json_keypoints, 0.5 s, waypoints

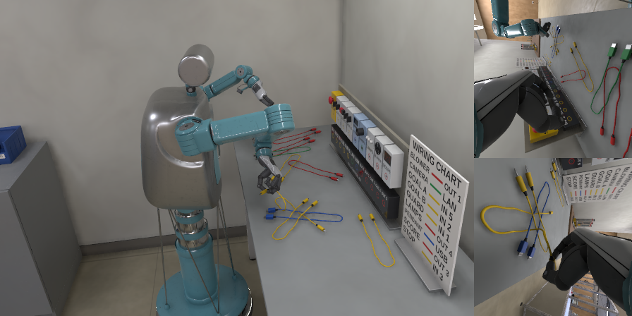R 315 -206 86, -49 -45 -74, 67 -74 0, 2, tips 18 34 106, 18 57 108, 6 46 63. L 438 347 227, 67 0 -74, -1 100 -1, 11, tips 17 -28 106, 18 -66 108, 6 -44 75. Base. Camera 179 -1594 921, 3 90 -44, 99 -7 -9
{"right": {"points": [374.1, -152.1, 175.1, 307.3, -198.2, 86.0, 322.3, -214.7, 86.1], "thumb": [18.4, 34.1, 106.5], "index": [18.4, 57.2, 108.2], "middle": [6.4, 45.6, 62.8]}, "left": {"points": [357.8, 347.1, 315.6, 438.3, 362.7, 226.6, 438.4, 331.3, 226.8], "thumb": [17.4, -28.3, 106.3], "index": [17.6, -66.0, 107.5], "middle": [6.2, -43.5, 74.6]}, "base": [0.0, 0.0, 0.000]}

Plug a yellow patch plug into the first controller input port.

{"right": {"points": [367.1, -123.1, 114.8, 289.3, -147.3, 26.1, 297.7, -165.7, 26.0], "thumb": [19.9, 50.5, 97.1], "index": [22.1, 41.2, 98.0], "middle": [6.4, 45.6, 63.0]}, "left": {"points": [357.9, 347.0, 315.7, 438.5, 362.7, 226.7, 438.6, 330.8, 226.9], "thumb": [17.1, -27.6, 106.6], "middle": [6.2, -43.5, 75.2]}, "base": [0.0, -0.1, 0.000]}
